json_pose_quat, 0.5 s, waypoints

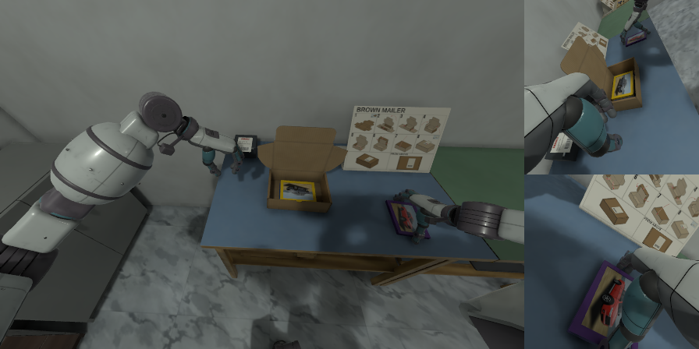R 384 -650 5, 1 0 -100, 92 -38 1, 119, tips 21 -34 140, 29 149 141, 6 150 141. L 610 10 215, 0 0 -100, -10 100 -1, 34, tips 21 -31 153, 30 -85 155, 6 -85 154. Base. Head -13 48. Camera 189 -18 646, 65 -15 -75, -23 -97 0
{"right": {"position": [0.384, -0.650, 0.005], "rotation": [0.003, 0.831, 0.556, 0.002], "gripper": 0.119, "thumb": [0.021, -0.034, 0.140], "index": [0.029, 0.149, 0.141], "middle": [0.006, 0.150, 0.141]}, "left": {"position": [0.610, 0.010, 0.215], "rotation": [0.002, -0.049, 0.999, -0.003], "gripper": 0.034, "thumb": [0.021, -0.031, 0.153], "index": [0.030, -0.085, 0.155], "middle": [0.006, -0.085, 0.154]}, "base": [0.000, 0.000, 0.000], "head": [-0.229, 0.846]}

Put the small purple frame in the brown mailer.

{"right": {"thumb": [0.021, -0.021, 0.148], "index": [0.029, 0.135, 0.150], "middle": [0.006, 0.136, 0.151]}, "head": [-0.228, 0.845]}
